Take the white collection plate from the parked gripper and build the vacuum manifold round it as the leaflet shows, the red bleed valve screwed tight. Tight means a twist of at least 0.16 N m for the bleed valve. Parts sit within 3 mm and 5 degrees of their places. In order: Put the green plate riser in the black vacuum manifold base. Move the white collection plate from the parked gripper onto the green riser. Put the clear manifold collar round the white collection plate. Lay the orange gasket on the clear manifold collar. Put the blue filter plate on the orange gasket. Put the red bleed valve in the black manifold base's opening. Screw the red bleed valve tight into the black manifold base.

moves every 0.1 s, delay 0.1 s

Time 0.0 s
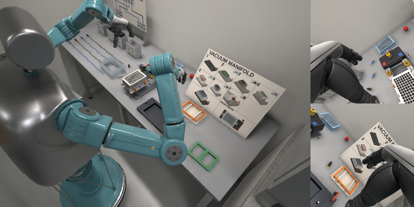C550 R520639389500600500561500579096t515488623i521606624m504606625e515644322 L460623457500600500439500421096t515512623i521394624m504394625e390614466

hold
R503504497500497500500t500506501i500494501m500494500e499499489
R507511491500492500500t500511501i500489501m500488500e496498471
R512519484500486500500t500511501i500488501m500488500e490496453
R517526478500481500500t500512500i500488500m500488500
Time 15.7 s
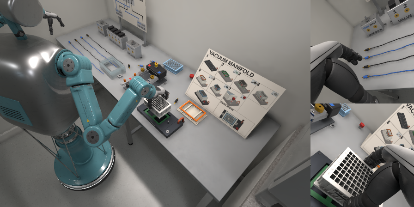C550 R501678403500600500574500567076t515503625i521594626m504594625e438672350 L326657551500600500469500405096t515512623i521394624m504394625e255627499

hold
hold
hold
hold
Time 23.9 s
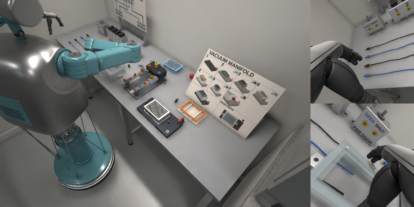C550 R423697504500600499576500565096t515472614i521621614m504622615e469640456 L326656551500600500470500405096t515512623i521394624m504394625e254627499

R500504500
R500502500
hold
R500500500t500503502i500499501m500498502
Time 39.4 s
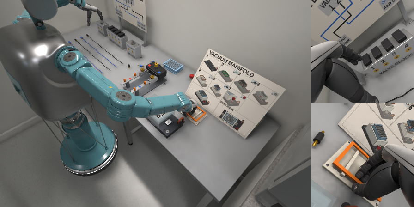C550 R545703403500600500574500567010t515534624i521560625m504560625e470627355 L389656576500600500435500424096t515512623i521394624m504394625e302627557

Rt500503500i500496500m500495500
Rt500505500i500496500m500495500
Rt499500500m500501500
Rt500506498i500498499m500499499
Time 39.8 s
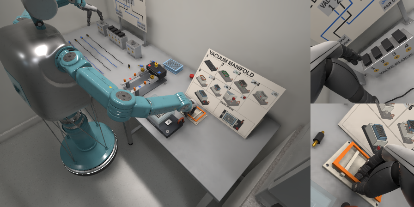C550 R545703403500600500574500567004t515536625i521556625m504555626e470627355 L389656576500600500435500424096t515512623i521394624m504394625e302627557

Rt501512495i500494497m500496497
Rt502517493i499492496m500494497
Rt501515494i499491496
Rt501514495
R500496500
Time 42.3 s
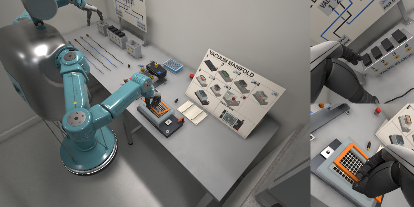C550 R494681398483597485572523565002t515538624i521555625m504555625e438629334 L389656576500600500435500424096t515512623i521394624m504394625e302627557

R500505499505497497500
R500506499
R500506500
R500506500
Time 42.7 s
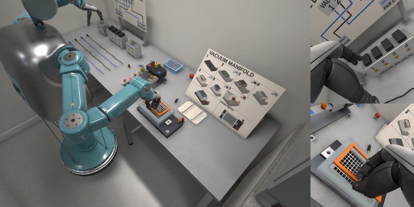C550 R494683398487599489571517569002t515538624i521555625m504555625e434630334 L389656576500600500435500424096t515512623i521394624m504394625e302627557

R500506499
R500505499
R501505501
hold
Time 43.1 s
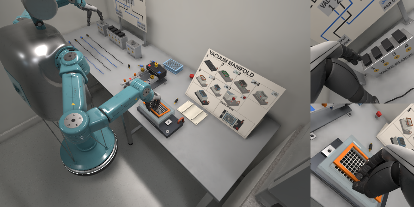C550 R494685397487599489571517569002t515538624i521555625m504555625e434630334 L389656576500600500435500424096t515512623i521394624m504394625e302627557

R501502501
hold
hold
hold
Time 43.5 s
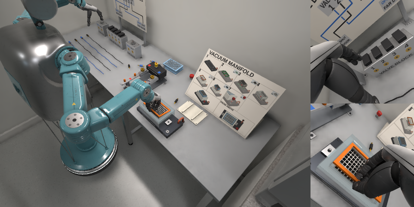C550 R495686398487599489571517569002t515538624i521555625m504555625e435630334 L389656576500600500435500424096t515512623i521394624m504394625e302627557

Rt501508497i500494498m500497499
R500499500t500501500i500499500m500499500
Rt500499500i500501500m500501500
Rt500499500i500502500m500502500
Rt500498500i500502500m500502500
Rt500498500i500503500m500503500
Rt500495500i500505500m500506500
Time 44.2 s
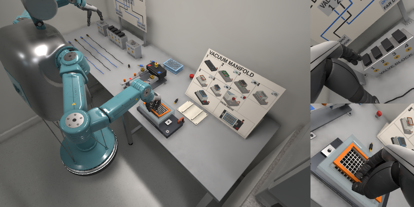C550 R495686398487599489571517569006t515536624i521558625m504557625e435630334 L389656576500600500435500424096t515512623i521394624m504394625e302627557

Rt500495500
Ri500504500
hold
Rt500499500
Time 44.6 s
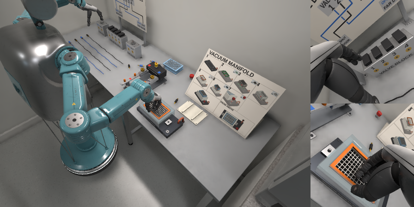C550 R495686398487599489571517569017t515531624i521563625m504563625e435630334 L389656576500600500435500424096t515512623i521394624m504394625e302627557

hold
R501496502t500495500i500504500m500505500
R502487507t500489500i500510500m500510500e507500502
R505481518501500500500t500485500i500515500m500515500e516501505
R511483536501500499500t500482500i500517500m500517500e534498512
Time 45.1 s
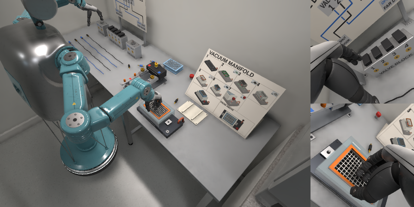C550 R495684399487599489571517569026t515526624i521567625m504568625e436630334 L389656576500600500435500424096t515512623i521394624m504394625e302627557

R517489552501499498500t500482500i500518500m500518500e549495519
R520494560502499498500t500481500i500518500m500518500e557492529
R519497561502500498500t501484501i500518500m500518500e556488533
R518499561502500498500t500484499i500516499m500517500e551488539
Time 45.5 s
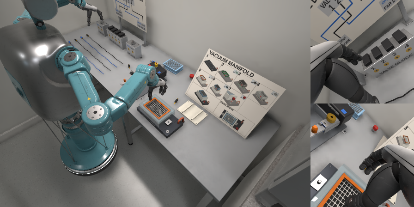C550 R501678418489599491570514570070t515505624i521590625m504589626e454628342 L389656576500600500435500424096t515512623i521394624m504394625e302627557

R519499562502499497500t500489498
R520499562502499497500
R519500562502500497500
R519499562503500497500
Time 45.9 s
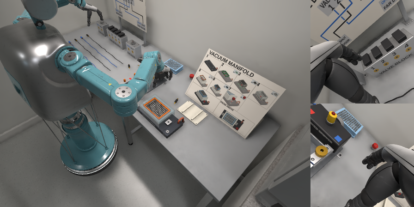C550 R509678444492599493570511571096t515489623i521606624m504606626e475623360 L389656576500600500435500424096t515512623i521394624m504394625e302627557

R519498562e528490556
R519498561502499498500e522489556
R520498561502499497500
R520499561503500497500
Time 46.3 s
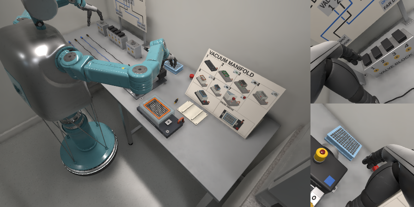C550 R517677471494600495570507571096t515488623i521606624m504606626e487619384 L389656576500600500435500424096t515512623i521394624m504394625e302627557

R520501561503500497500
R519505561502500497500
R518513556502500497500e497506559
R514530543502500497500
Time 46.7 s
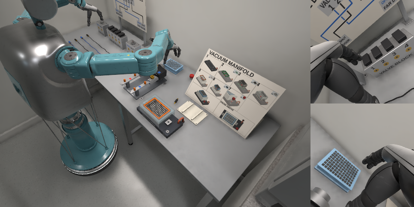C550 R525677497497600498570503572096t515488623i521606624m504606626e490619410 L389656576500600500435500424096t515512623i521394624m504394625e302627557

R511540527
R506538512
R503527503
hold
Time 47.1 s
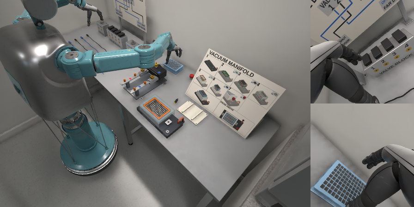C550 R529691511499600499570501572096t515488623i521606624m504606626e488626426 L389656576500600500435500424096t515512623i521394624m504394625e302627557

R501504498
hold
hold
R500505499
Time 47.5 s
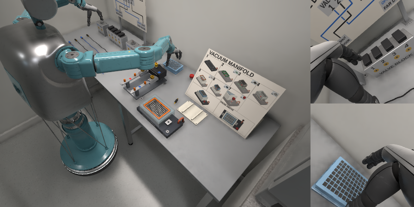C550 R529694510500600500570500572096t515488623i521606624m504606626e488628426 L389656576500600500435500424096t515512623i521394624m504394625e302627557

R500511499
R501516499
R501517500t500508502i500498501m500497500
R501514500t500514501i500492501m500492499
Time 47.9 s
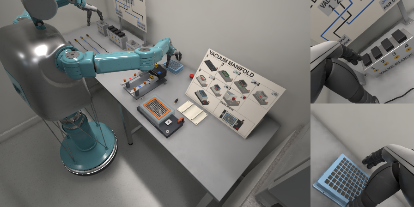C550 R529698510500600500570500572096t515488623i521606624m504606626e487630427 L389656576500600500435500424096t515512623i521394624m504394625e302627557

R500510500t500516501i500489501m500489500
R500505500t500512500i500489500m500488500
Rt500510500i500489500m500487500
Rt500507501i500497501m500499500
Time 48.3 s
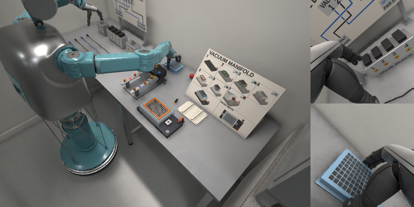C550 R529703510500600500570500572079t515502624i521596625m504596625e487632428 L389656576500600500435500424096t515512623i521394624m504394625e302627557

Rt501521500i500491502m501497500
Rt502535497i500483501m501493500
Rt502537495i499477500m500488499
Ri499476500
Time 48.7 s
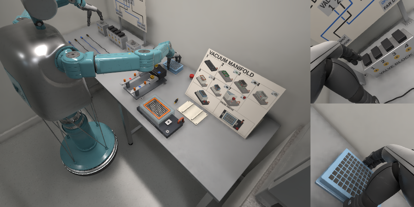C550 R529703510500600500570500572077t515504624i521595626m504596625e487632428 L389656576500600500435500424096t515512623i521394624m504394625e302627557

R500495500m500487499
R500484500e502489497
R501467501e503480494
R500451500e504475492
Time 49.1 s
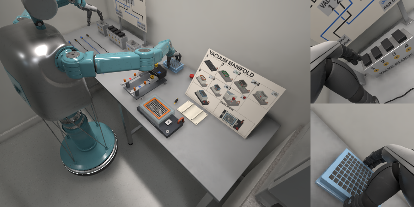C550 R529698510500600500570500572076t515504624i521595626m504596625e487630427 L389656576500600500435500424096t515512623i521394624m504394625e302627557

R499443496e504473486
R497440488e504472478
R494447475e505476468
R489458461e504480454
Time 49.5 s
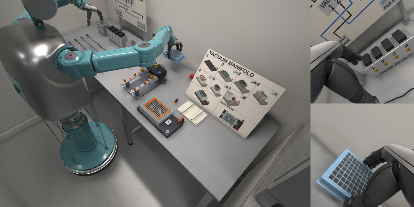C550 R528675507500600500570499572076t515504624i521595626m504596625e489619421 L389656576500600500435500424096t515512623i521394624m504394625e302627557

R486475450e502489445
R485490443500501501500e498498440
R484501440e493504438
R483507439499501501500
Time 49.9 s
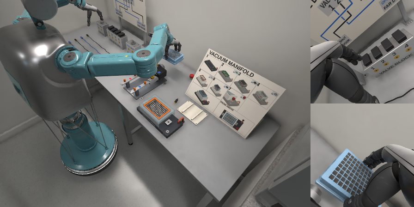C550 R523666486500600501570499571076t515504624i521595626m504596625e490614399 L389656576500600500435500424096t515512623i521394624m504394625e302627557

R483510439499502501500
R484510439
R484510439
R484510439500501501500
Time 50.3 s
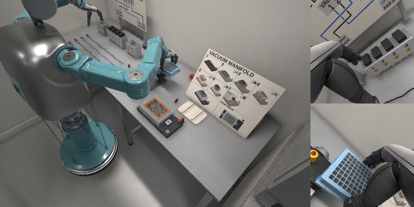C550 R516669460500600501572499570076t515504624i521595626m504596625e483619374 L389656576500600500435500424096t515512623i521394624m504394625e302627557

R484510439e460517448
R483510440499501500500e455518452
R483510440e451519456
R483509439499501501500e447517461
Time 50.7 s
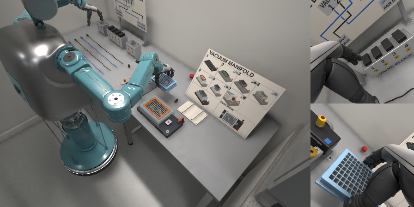C550 R509673435501600500573499569076t515504624i521595626m504596625e467626352 L389656576500600500435500424096t515512623i521394624m504394625e302628557

R484511440
R485512443500501501500
R487514453500501500500
R491513468e466506489
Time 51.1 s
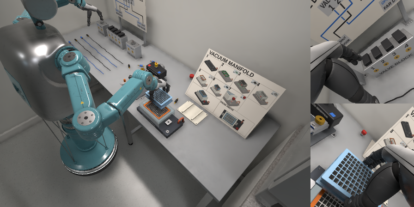C550 R503678410500600501574499568076t515504624i521595626m504596625e444631337 L389656576500600500435500424096t515512623i521394624m504394625e302627557

R495510482
R499505493
R500501498499501501500
R500500500
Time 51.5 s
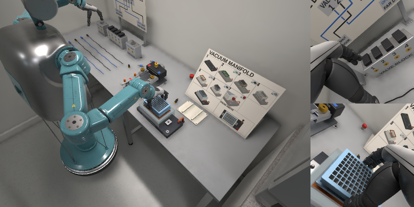C550 R501681404500600501574499567076t515504624i521595626m504596625e434633334 L389656576500600500435500424096t515512623i521394624m504394625e302628557

hold
hold
R500502499
R499504499
R499505499
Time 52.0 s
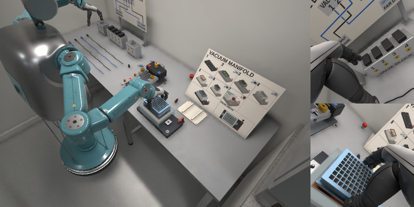C550 R501681404500600500574500567076t515504624i521595626m504596625e434633334 L389656576500600500435500424096t515512623i521394624m504394625e302628557

R500505500
R500506500
R500506500
R500504500
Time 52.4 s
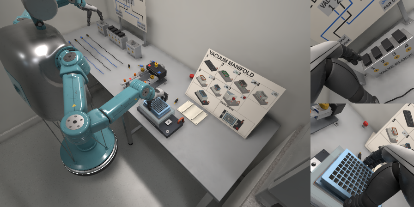C550 R501684403500600500574500567076t515504624i521595626m504596625e434633334 L389656576500600500435500424096t515512623i521394624m504394625e302628557

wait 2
Rt501525498i500484501m500491500
Rt500507500i500495500m500497500
Rt500499500i500501500m500501500
Rt500499500i500501500m500501500
Rt500499500i500502500m500502500
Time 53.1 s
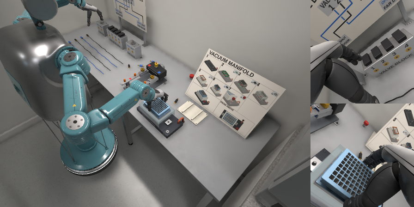C550 R501685403500600500574500567079t515502624i521596625m504597625e434633334 L389656576500600500435500424096t515512623i521394624m504394625e302628557

Rt500499500i500502500m500502500
Rt500493500i500506500m500506500
Rt501488499i500511497m500511499
Rt500488499i500508497m500509499
Rt500493499i500502499m500504500
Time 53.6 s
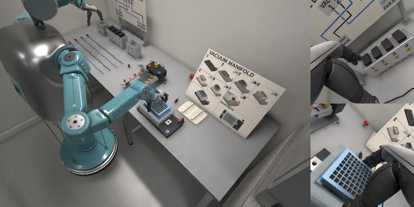C550 R501685403500600500574500567094t515495624i521605625m504603625e434633334 L389656576500600500435500424096t515512623i521394624m504394625e302628557

Rt500498500i500501500m500499501
Ri500501500m500497501
hold
hold
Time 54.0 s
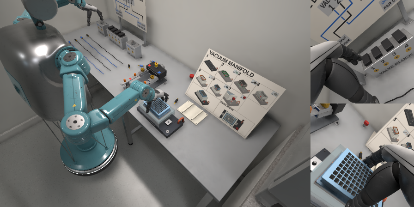C550 R501685403500600500574500567096t515488623i521605624m504607625e434633334 L389656576500600500435500424096t515512623i521394624m504394625e302628557

R500499500
hold
R500497500
R500488502
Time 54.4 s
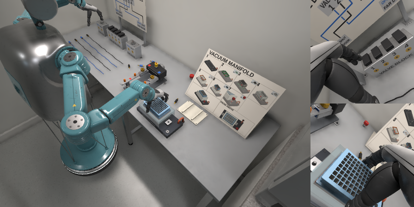C550 R501684403500600500574500567096t515488623i521604625m504605625e434633334 L389656576500600500435500424096t515512623i521394624m504394625e302628557

R502478507501501500500t500502501i500496501m500497500e505500501
R507474522500504500500t500507501i500491501m500491500e524497507
R512478538500506500500t500510501i500489500m500488500e541493513
R517491550500508500500t500513501m500488500e556491524
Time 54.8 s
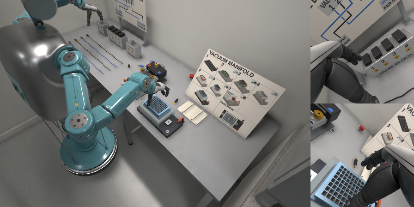C550 R503676410500600500577500564092t515492624i521597627m504600625e438632335 L389656576500600500435500424096t515512623i521394624m504394625e302627557

R520502555500509500500i500492499m500488500e561489532
R524507556500509500500i500489500m500488500e559487539
R526509555500509499500t500503498i500487500m500488500
R529509554500509499500t500507499i500489500m500490500
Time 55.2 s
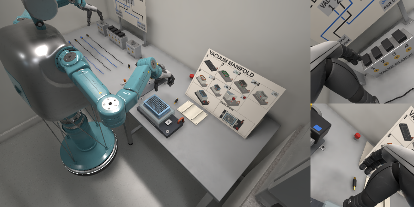C550 R511676432499600500584501554066t515504625i521585625m504584625e463627348 L389656576500600500435500424096t515512623i521394624m504394625e302628557

R533509552501509499500t500510500i500495500m500495500
R537509549501510500500t500511500i500497500m500496500e537486555
R540509546500510500500t500503500i500497500
R543507543500509499500t501512499i500489499m500494499
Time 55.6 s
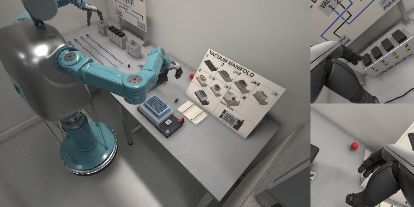C550 R526680454499600500591501542048t515514625i521577625m504577625e481622370 L389656576500600500435500424096t515512623i521394624m504394625e302628557

R544510541500509499500t500503500i500499500m500499500
R547509539500510499500t500509499i500497499m500498499
R549510536501509499500t499498500i500505500m500503500e508504561
R546514530501508499500e503508560
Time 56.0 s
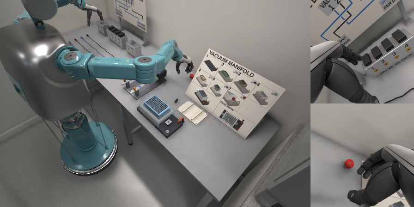C550 R544684472499600499596501529037t516521624i521572625m504574625e490620396 L389656576500600500435500424096t515512623i521394624m504394625e302627557

R541518524500507499500e497514557
R528521514500505499500
R515521506
R506513500
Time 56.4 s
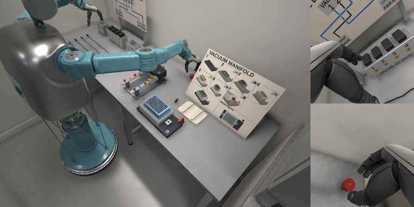C550 R558691481499600500598501521043t515518624i521575625m504576625e489625419 L389657576500600500435500424096t515512623i521394624m504394625e302627557

R502505499
R501501499
hold
hold
hold
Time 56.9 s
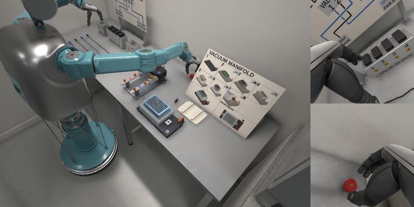C550 R559694481500600500598500521043t515518624i521575625m504576625e489627422 L389656576500600500435500424096t515512623i521394624m504394625e302627557

R500504500
R500509500
R500514500
R501516500t500503500i500498500m500498500
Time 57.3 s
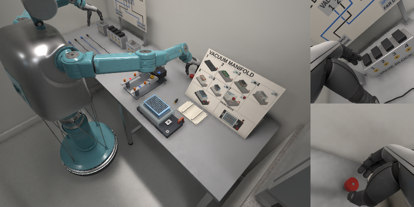C550 R559696481500600500598500521043t515518624i521575625m504576625e489628422 L389656576500600500435500424096t515512623i521394624m504394625e302627557

R500514500t500509500i500493500m500492500
R500509500t500512500i500489500m500489500
R500505500t500511500i500489500m500489500
Rt500510500i500489500m500489500
